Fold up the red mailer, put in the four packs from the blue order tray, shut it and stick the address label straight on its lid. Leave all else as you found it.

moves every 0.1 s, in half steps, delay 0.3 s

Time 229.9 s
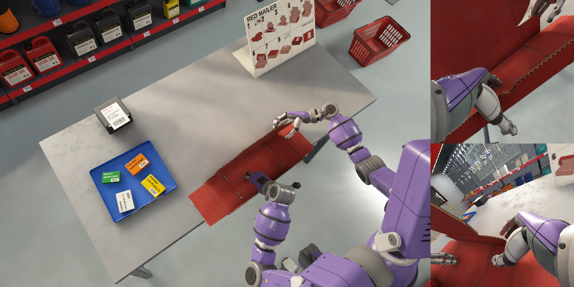C564 R591797410441546434428508569052t515513624i521580625m504581625r488580622e669775360 L564806350502600496554495416096t515509623i521394624m504394626r487393622e558787264

hold
L500518498
Lt501501500
L500518498m500499501
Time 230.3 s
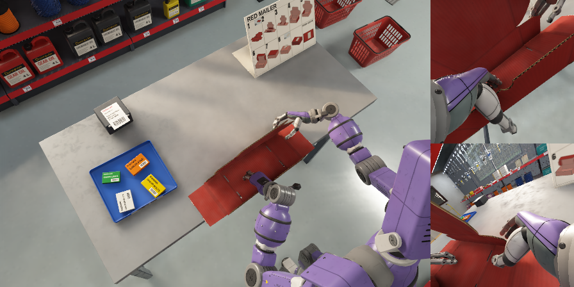C564 R591797410441546434428508569052t515513624i521580625m504581625r488580622e669775360 L564806350501600498554497416096t515507624i521394624m504394625r487393622e558787263

hold
hold
Lm500498501
L500520498
hold
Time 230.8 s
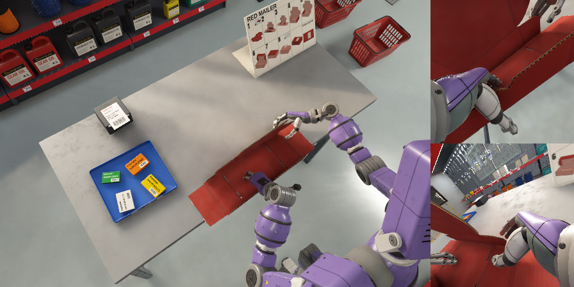C564 R591797410441546434428508569052t515513624i521580625m504581625r488580622e669775360 L564807350500600499554499416096t516509624i521394624m504394625r487393622e558787263

Lt499499500
hold
Lm500498502
L498520500
hold
L500522498
L500522498
Lm500497501
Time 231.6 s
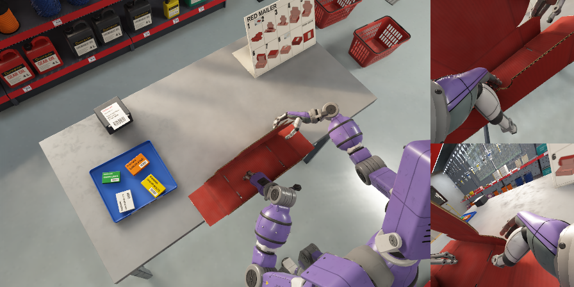C564 R591797410441546434428508569052t515513624i521580625m504581625r488580622e669775360 L564807350500600499554499416096t515508624i521394624m504395625r487393622e558787262

Lt500503500
Lt500504499m500496501
Lt500504499
hold
hold
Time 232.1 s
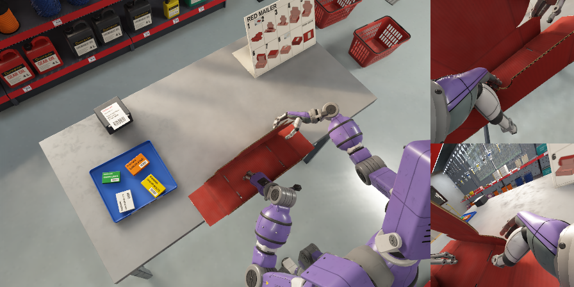C564 R591797410441546434428508569052t515513624i521580625m504581625r488580622e669775360 L564807350500600500554500416096t515509624i521394624m504395625r487393622e558787262

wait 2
Lm500495501
hold
R500502498
R503502495502502500500
R506504491502504500500
R507504486 Lm500494500
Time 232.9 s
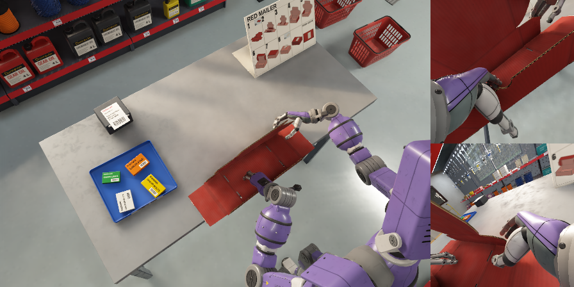C564 R591797410441546434428508569052t515513624i521580625m504581625r488580622e669775360 L564807350500600500554500416096t515513623i521394624m504394625r487393622e558787262

R507504486500504502500
R505502487
R505502485500502502500
R503502485500502500500m500499500
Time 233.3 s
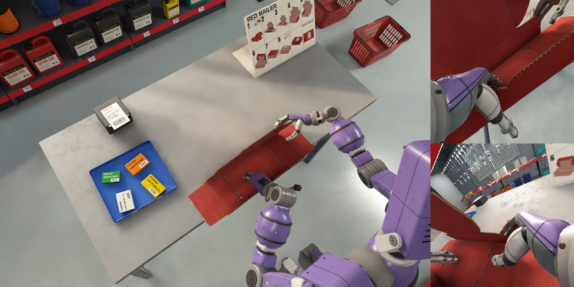C564 R592797408440547435430507571052t515513624i521580625m504581625r488580622e672778357 L564807350500600500554500416096t515513623i521394624m504394625r487393622e558787262

R503502483500502500500
R502502479e521510484
R502504477498500500500m500497500 Lt500499500m500494500
R502504479498500500500m500496500r500495499
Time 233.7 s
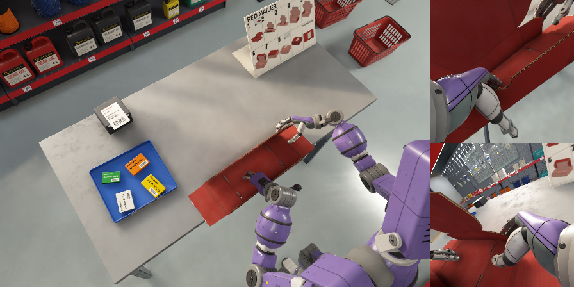C564 R594797405438547438432506573053t515513624i521581625m504583625r487584622e676781353 L564806350500600499554500416096t515513623i521394624m504394625r487393622e558787262

R500506480500502500500
R497506476m501495500r500495499 Lm501496501
R495506475498500500500r500496500 Lm501497502
R493506475498500502500 Lm501498502
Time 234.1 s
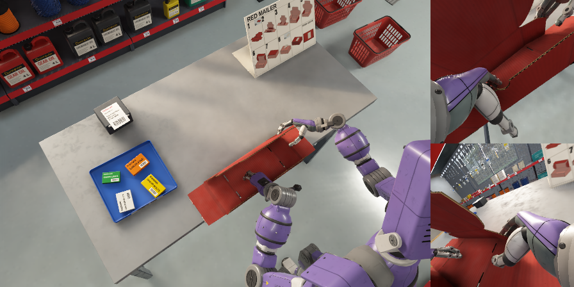C564 R595797402436547439433505574053t515513624i521581625m504583625r487583622e679783350 L564807350500600500554500416096t515512623i521394624m503392625r487393622e558787262

R491506475m500495499r500496501 Lm502498502
R489506476498500500500m500494499
R487508474r501495500 Lt500499500m503497501
R484510473 L502522500
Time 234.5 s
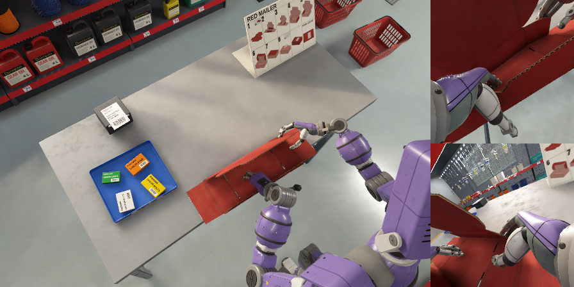C564 R595797398434548441435503576053t515513624i521581625m504582625r487582621e682785346 L564806350499600500555500416096t515512623i521394624m502393625r487393622e558787262

R485508474496500501500m500494500 Lt501498500m504497501
R483508475 Lt501496501m504498501
R484508473498498500500
R482508473498498500500m500493500 Lm505498500
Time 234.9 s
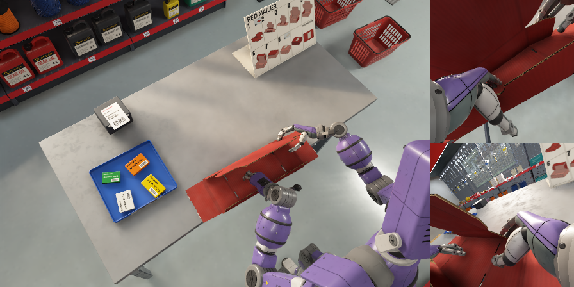C564 R594797395433548443436502577052t515513624i521581625m504581625r488581621e683787343 L564806350499600500555500416096t515511623i521394624m502392626r487393622e558787262

R481508475r500496501
R478508474496498499500r500495501
R479508476496498499500m500492499 L502520500m506497501
R476510474496498501500
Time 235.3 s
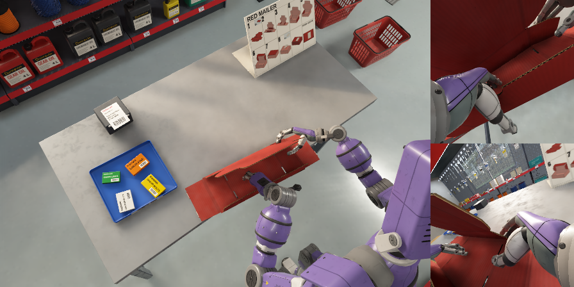C564 R592797392431548445438500578053t515513624i521581625m504582625r488581621e683788340 L563806350499600500555500417096t516508623i521394624m502393625r487393622e558787262

R477510476
R475510476496498501500m501492500 L504520501
R473512477
R475510478496498499500
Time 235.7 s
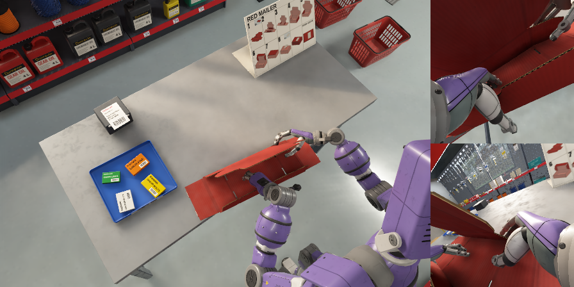C564 R589797390430548447439499579053t515513624i521581625m504581625r487581622e682789338 L563806349499600499555500417096t516507624i521394624m503394625r487393622e558787262

R478510482496498499500m500492499r500495499
R482510483m500492499
hold
R489510486
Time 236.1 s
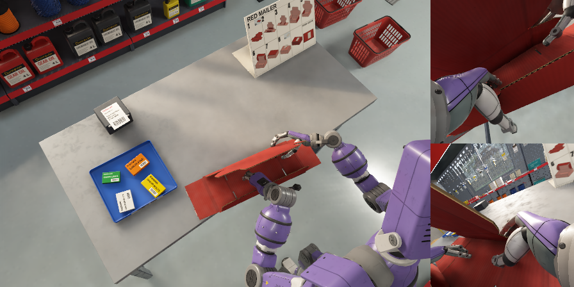C564 R586797388429548448440499580052t515513624i521580625m504581626r487582622e680790337 L563806350499600499555500417096t516507624i521394624m504394625r487393622e558787262

Rr501494500 Lm506496501
hold
Rm500494499r501494501
Lt499500500
hold
Rm500495499
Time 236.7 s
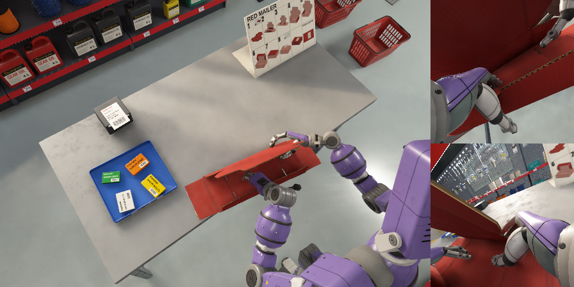C564 R584797388429548449441498581052t515513624i521580625m504579625r487581621e680790336 L563806350499600499556500417096t516507624i521394624m504394625r487393622e558787262

Lm504497502
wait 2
Rm499495500 Lt501500500m503499501
Rr501493500
Rm500496500 Lt501501500m502499500
Rm500496500 Lm502500500
Rr500493500
hold
Rr500492500
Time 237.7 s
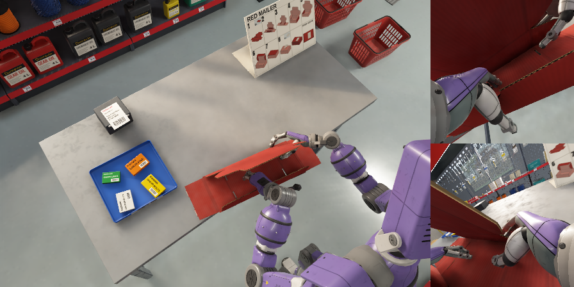C564 R584797387429548449441498581052t515513624i521580625m504580625r488582622e679790336 L563806350499600499555500417096t516508624i521394624m505392625r487393622e558787262

Lm502501502
hold
Rm500497500r500492499 Lm501502502
Lt499500500
Lm501502502
hold
Rm500498500 Lm502502502
hold
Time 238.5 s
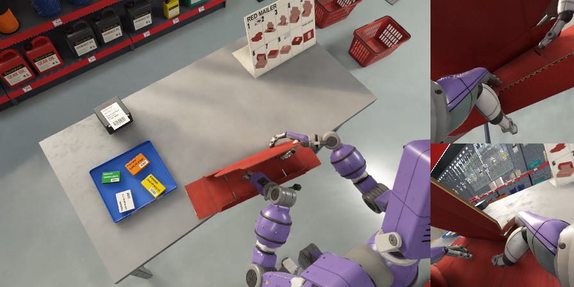C564 R584797387429548448441499580051t515513624i521580625m504579625r487580621e679790336 L563806350500600499555500416096t516508624i521394624m504393625r487393622e558787263

Rr501494500
hold
Rm500499500 Lm503502501
Rr500494501
hold
Rr500494500 L504522497t501500500
hold
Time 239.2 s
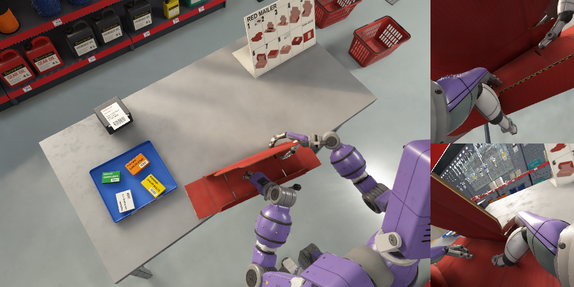C564 R584797387429548448440499580052t515513624i521580625m504580625r488580621e679790336 L563806350500600499555500416096t515508623i521394624m504393625r487393622e558787263

hold
Lm503503502
hold
Lm503503503
Lt499499500
hold
Rr500494499
Lm503503502
hold
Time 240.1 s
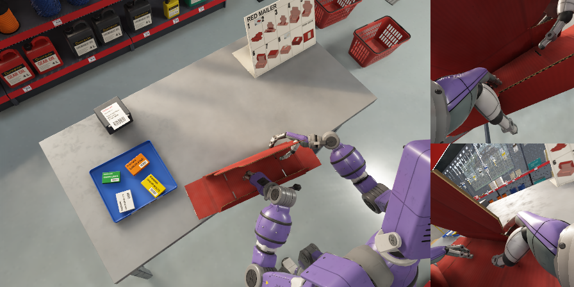C564 R584798387429548448440499580052t515513624i521580625m504581625r488581622e679790336 L563806350499600499555500416096t516508624i521394624m504393625r487393622e558787262

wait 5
Rr499494500
hold
Lm503504502
Rr500494500
Rm501497500
hold
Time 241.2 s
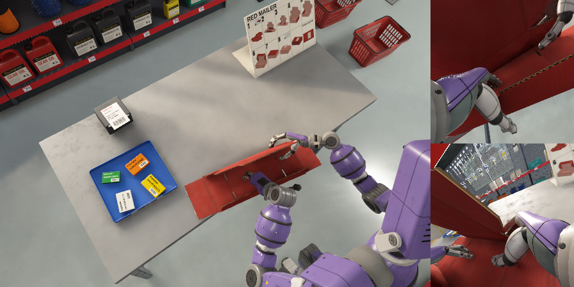C564 R584797387429547448440499580052t515513624i521580625m504581625r487581621e679790336 L563806350499600500555500416096t515507624i521394624m504393625r487393622e558787262

hold
Rm500496500 Lm503504501
Lt501500500
Rr501493500
Lm503504502
hold
hold
Rr500494500 Lt499500500
Rm499496500 Lm503504503
hold
hold
Rm500496499
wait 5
Rr500494499
hold
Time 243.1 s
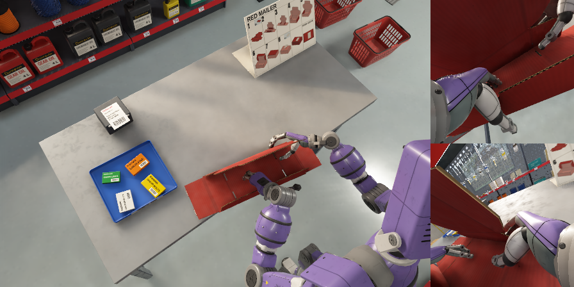C564 R584798387429547448440499580052t515513624i521580625m504580625r488580622e679790336 L563806350499600500555500416096t516508624i521394624m504394625r487393622e558787262

hold
Rr500495500
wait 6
Rm500497500 Lm502504502
Rr500495500
hold
hold
hold
Rm501497500 Lt499500500
hold
hold
R498506498r500495500
R499504504m500497500
R501502514
R502500520498500500500
R501496524496504503500m499497499r500497499
R496490521495510505500m499497499
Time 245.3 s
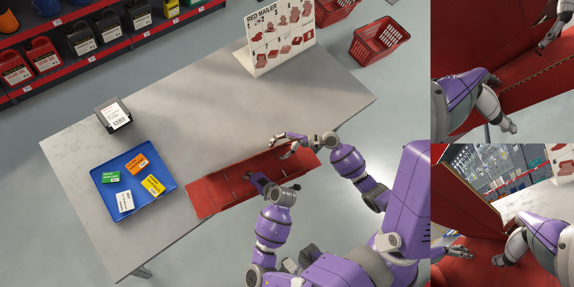C564 R584798387429547447440499580052t515513624i521580625m505581626r487580622e679790337 L563806350499600499555500416096t515508623i521394624m504394625r487393622e558787262

R489486518495514507500m499501500r500502500 Lt501500500
R484486511496516509500m500502500r500504501 L502522500
R481486506494516509500
R482486500493516507500m500502500r500502500
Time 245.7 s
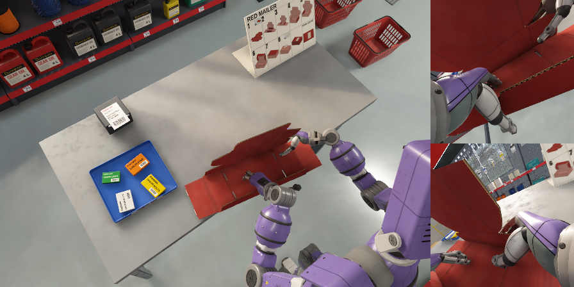C564 R584796391427545448442500582051t515513624i521581625m504578625r487576621e678789339 L563807350499600499555500416096t515508623i521394624m504393625r487393622e558787263

R481488496495514505500 L504522497
R481488496497510505500
R483490495499508504500 Lt499500500
R487492496499506504500e499502496
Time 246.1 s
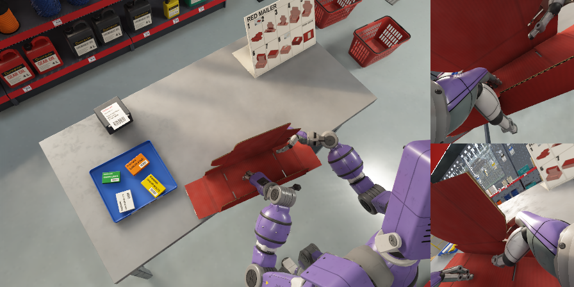C564 R580792393419538456452500588052t515513624i521580625m504580625r487580622e675791335 L563807350499600499555500416096t516508623i521394624m504394625r487393622e558787263

hold
hold
R498502502 Lm503503502
hold
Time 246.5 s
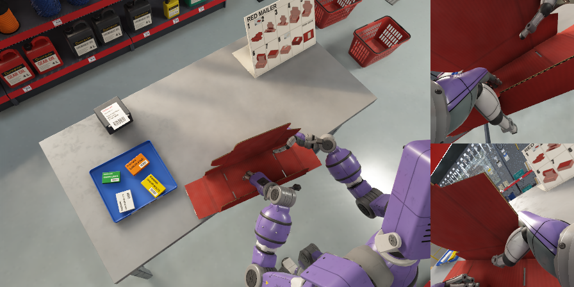C564 R577790391415535460458500591052t515513624i521580625m504581625r487580622e674792332 L563807350499600499555500416096t516508623i521394624m504394625r487393622e558787263

hold
hold
hold
R497502505
Lm502503502
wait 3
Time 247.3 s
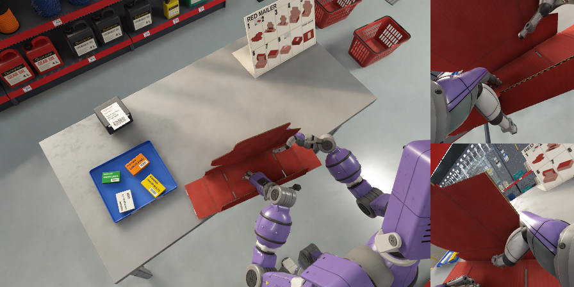C564 R577790392415534461458500591052t515513624i521580625m504581625r487580622e674792332 L563807350499600499555500416096t516508623i521394624m504394625r487393622e558787263

hold
hold
hold
hold
hold
hold
Lm502503501
hold
hold
hold
hold
hold
Lm502504503
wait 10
Lt501500500
hold
hold
hold
Lt499500500
hold
hold
Lm502504502
hold
hold
hold
hold
hold
hold
R497498507498500500500
R498496511
R498496513496500501500
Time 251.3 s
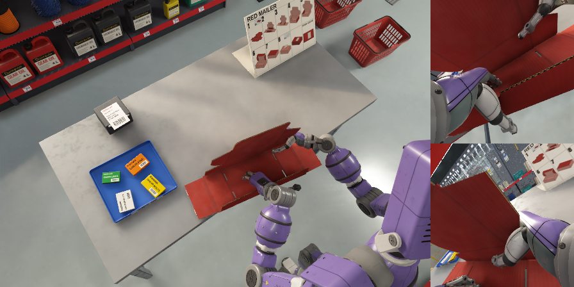C564 R577790392415534461458500591052t515513624i521580625m504581625r487580622e674792333 L563807350499600499555500416096t516508623i521394624m504394625r487393622e558787262

R498496513
R498496513496502501500
R498496513496502501500
R498498513496500503500
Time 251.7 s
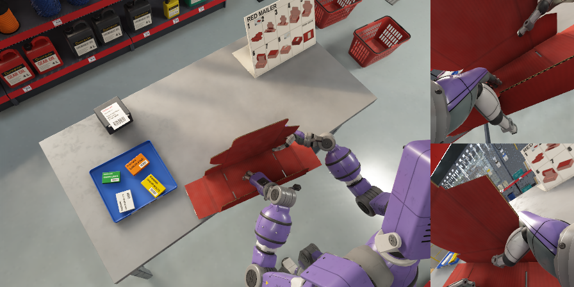C564 R576789393415533460458501591052t515513624i521580625m504581625r487580622e673792334 L563807350499600499555500416096t516508623i521394624m504394625r487393622e558787262

R499498515496500503500 Lm502504501
R497500515496502501500
R495498513496502501500
R495500513496500501500
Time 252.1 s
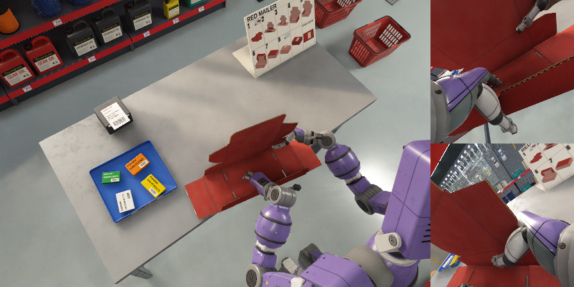C564 R576788396414531460458503591052t515513624i521580625m504581625r487580622e672791335 L563807350499600499555500416096t516508623i521394624m504394625r487393622e558787262

R495500513496500501500
R495502513494502499500t499500500 Lm502504503
R494502511494502499500 L504522497
R494502511
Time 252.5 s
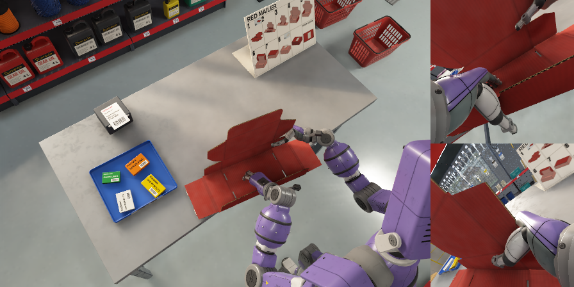C564 R575787398413529459459505591052t515513624i521580625m504581625r487580622e671790337 L563807350500600499555500416096t516508623i521394624m504393624r487393622e558787263

R495502513496500501500
R495504513494502499500
R495504513494502499500
R492504512496502499500
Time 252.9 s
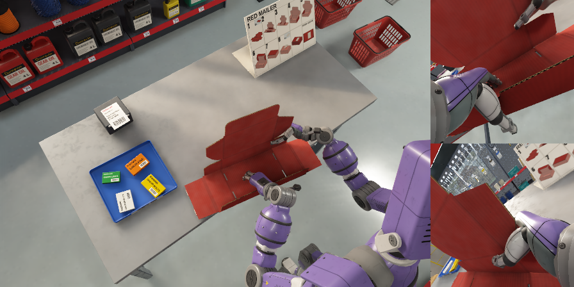C564 R574787400413528459460508591052t515513624i521580625m504581625r487580622e669790339 L563807350499600499555500416096t516508623i521394624m504393625r487393622e558787262

R493504514496500499500t501500500
R495504513494500499500 Lt499500499
R496504513496502499500
R496504513496502499500 Lt499500500
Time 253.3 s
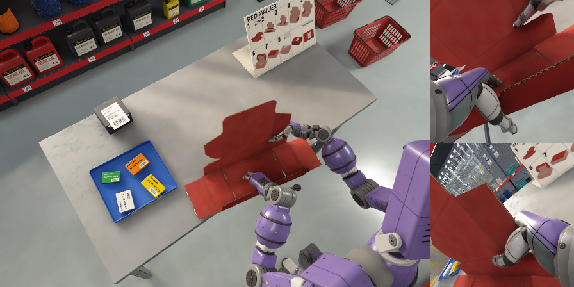C564 R573787403413526459461512591052t515513624i521580625m504581625r487580622e668789340 L563807350499600500555500416096t516508623i521394624m504393625r487393622e558787262

R495504513496502499500 Lt500499501
R495506513495500497500 Lm502505502
R493506514495500497500
R495506513495502497500
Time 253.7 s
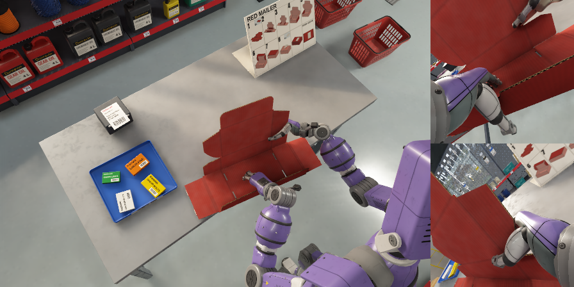C564 R573788405412525459462515591052t515513624i521580625m504581625r487580622e666788342 L563807350499600500555500416096t515508623i521394624m504393625r487393622e558787262

R495506513
R494506511498502498500
R494506511496500499500
R494506511495500497500 Lt500501499
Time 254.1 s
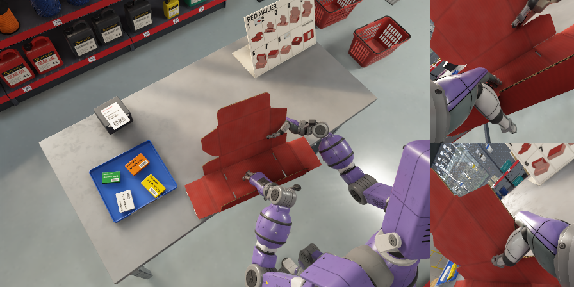C564 R572789407412526459463519591052t515513624i521580625m504581625r487580622e665787344 L563807350499600500555500416096t515507624i521394624m504393625r487393622e558787262

R495506513t499501500 Lt501501499
R495506513498502498500 Lt501500500
R494508511496502499500 Lm502505503
R494508511
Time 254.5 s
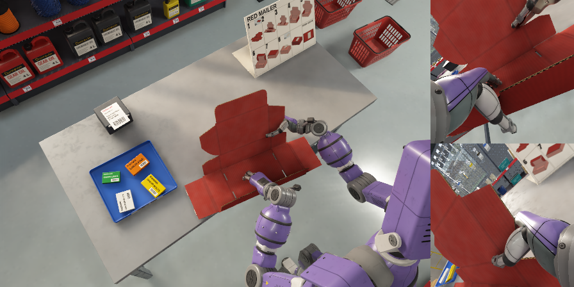C564 R571789409413526459464521591052t515513624i521580625m504581625r487580622e664786345 L563807350499600500555500416096t515507623i521394624m504393625r487393622e558787262

R496508511495500497500
R496504509
Rt501500500 Lm502505502
hold
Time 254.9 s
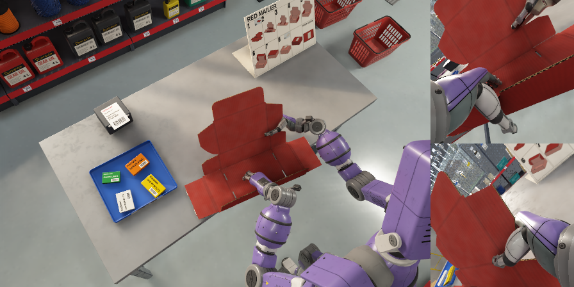C564 R570791411412525459464523591052t515513624i521580625m504581625r487580622e662785347 L563807350499600500555500416096t516507623i521394624m504393626r487393622e558787262

Lt499500500
hold
Rt500501500
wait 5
Lm502505501
hold
hold
hold
hold
Lm502505503
hold
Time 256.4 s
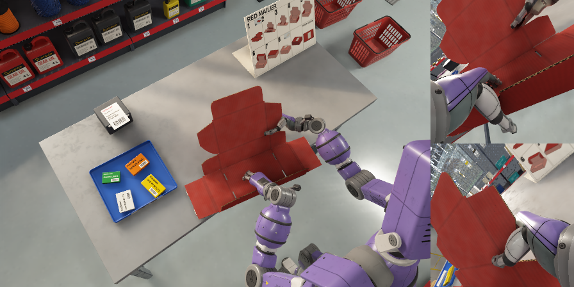C564 R570791412413526459465525590052t515513624i521580625m504581625r487580622e662784348 L563807350499600499555500416096t516507624i521394624m504393625r487393622e558787262

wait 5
Lm502506503
hold
Rt499501500
hold
hold
Lm502505502
hold
hold
Lt500501500
hold
hold
hold
Rt500500499
hold
Lt500500499
Lm502505501
Rt500500501
Lt500499501
Lt500499501
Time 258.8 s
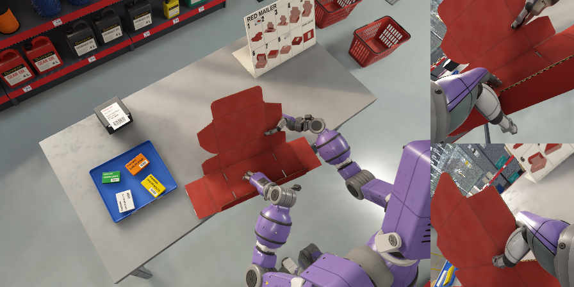C564 R570791412413526459465525590052t515513624i521580625m504581625r487580622e662784348 L563807350499600500555500416096t516508623i521394624m504394625r487393622e558787262

hold
Lm502506503
hold
Rt501501500
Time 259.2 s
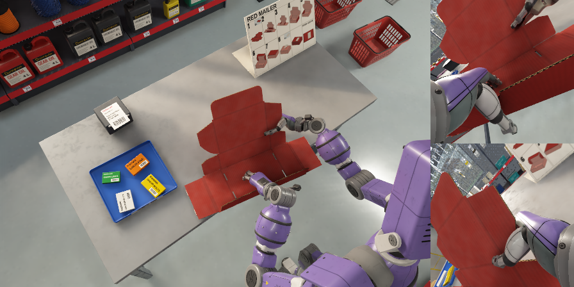C564 R570791412413526459465525590052t515513624i521580625m504581625r487580622e662784348 L563807350499600499555500416096t516508623i521394624m504393624r487393622e558787262

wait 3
Lt500501499
hold
Lt499500500
Lm502506503
hold
hold
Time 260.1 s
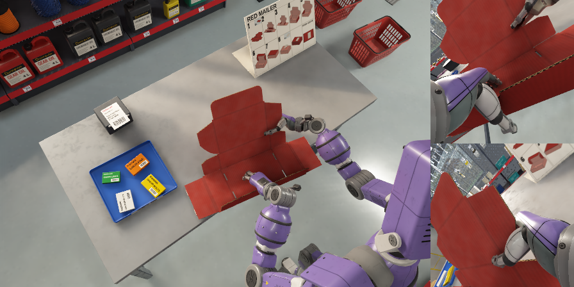C564 R570791412413526459465525590052t515513625i521580625m504581625r487580622e662784348 L563807350499600500555500416096t516507623i521394624m504393625r487393622e558787262

hold
hold
Rt500500499
hold
Rt499500500
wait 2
Lt501500500
hold
R502500498502500502500
R504496491t501500500
R507494484505500503500
R508490480507498503500 Lt499500500m503505502
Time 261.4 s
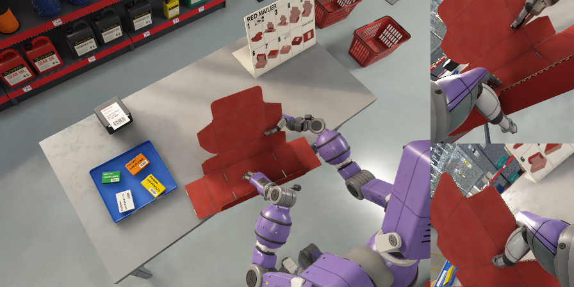C564 R570791412413526459465525590052t515513624i521580625m504581625r487580622e662784348 L563807350499600500555500416096t516507624i521394624m504394625r487393622e558787262

R510492478509498504500
R510492478509496504500
R509494476509496504500
R511494473511496504500
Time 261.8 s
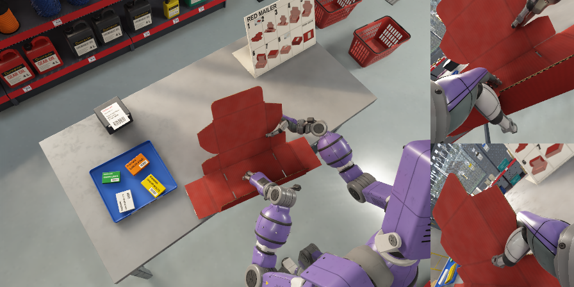C564 R571789408412526459464521591052t515513624i521580625m504581625r487580622e664786345 L563807350499600500555500416096t516507624i521394624m504394625r487393622e558787262

R513498475511496504500
R518498480513496502500
R518498486510496500500 Lm502505502
R513500491508498500500
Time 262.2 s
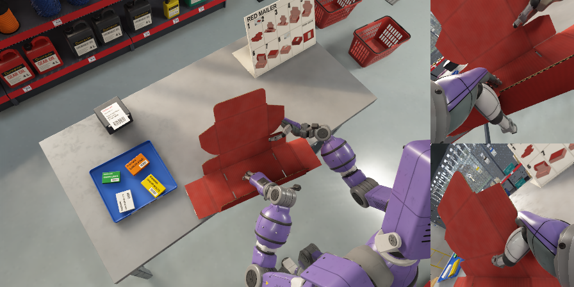C564 R574787403412526460462513591052t515513624i521580625m504581625r487580622e668789341 L563807350499600500555500416096t516507624i521394624m504394625r487393622e558787262

R507502496
hold
hold
hold
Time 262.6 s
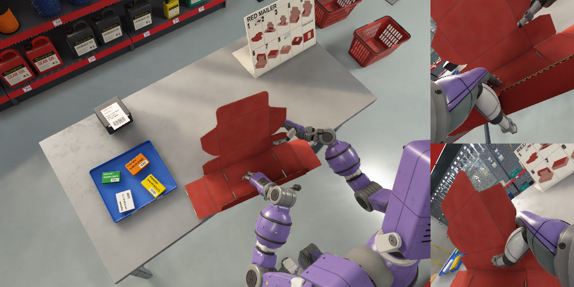C564 R577787399413529460460505591052t515513624i521580625m504581625r487580622e672790338 L563807350499600500555500416096t516507624i521394624m504394625r487393622e558787262

hold
hold
hold
hold
hold
R498502502
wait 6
Lm501505503
hold
hold
hold
hold
Lm502505502
hold
hold
hold
hold
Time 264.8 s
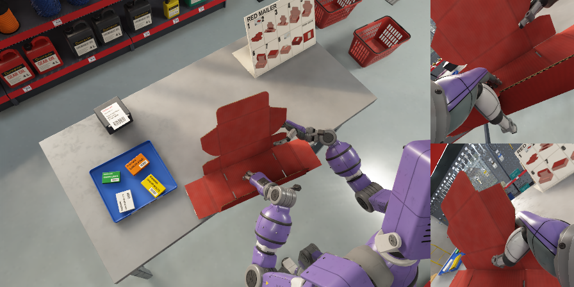C564 R578787399413529460459505591052t515513624i521580625m504581625r487580622e672790337 L563807350499600500555500416096t516507624i521394624m504394625r487393622e558787262

hold
hold
Lm502505501
hold
hold
hold
hold
Lm503506503
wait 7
Lm502506503
hold
hold
hold
hold
R498500502
R498498502498500500500
R496494501496500499500
R496490501494500499500 Lm502505502
R496490501494502501500
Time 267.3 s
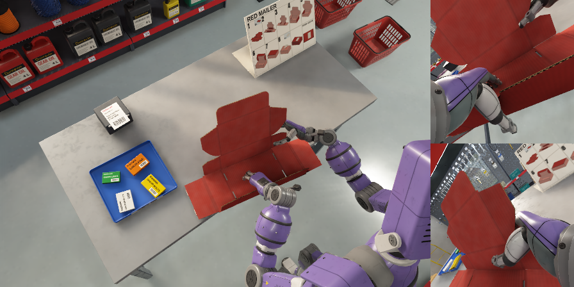C564 R578787399413529460459505591052t515513624i521580625m504581625r487580622e672790337 L563807350499600500555500416096t516507624i521394624m504394625r487393622e558787262

R498492500492502502500
R498492498492500500500
R498490498492500500500
R498488498492502500500 Lt501500500
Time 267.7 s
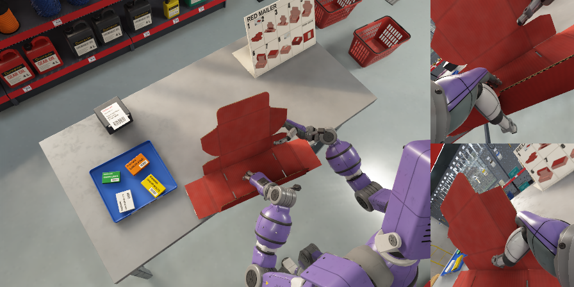C564 R577785399413527459460508591052t515513624i521581625m504581625r487580622e672790338 L563807350499600500555500416096t516507624i521394624m504394625r487393622e558787262

R497488496492502500500
R499490496492500500500i499499500
R499492496492500502500 Lt500501499m502506502
R499492494492502500500i500498500 Lt499501499
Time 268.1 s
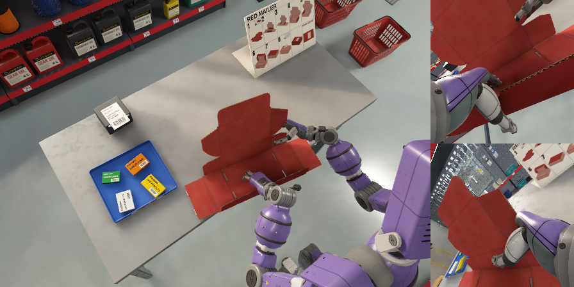C564 R577783398412524459461514591052t515513624i521581625m504581625r487580622e672790338 L563807350499600500555500416096t516507624i521394624m504393625r487393622e558787262

R500496492490502500500
R500496492492500500500
R501496494496500501500 Lm502507502
R503498493
